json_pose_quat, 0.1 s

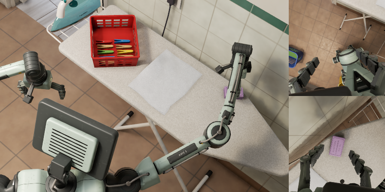R 497 -706 946, -1 -14 -99, -99 13 -1, 85. L 403 58 1091, 17 -3 -99, -17 -98 0, 116. Camera -446 -124 2397, 53 -11 -84, -10 -99 7
{"right": {"position": [0.497, -0.706, 0.946], "rotation": [0.050, 0.659, -0.749, 0.050], "gripper": 0.085}, "left": {"position": [0.403, 0.058, 1.091], "rotation": [0.006, 0.993, -0.087, 0.084], "gripper": 0.116}}

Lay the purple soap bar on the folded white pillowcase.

{"right": {"position": [0.498, -0.708, 0.931]}}
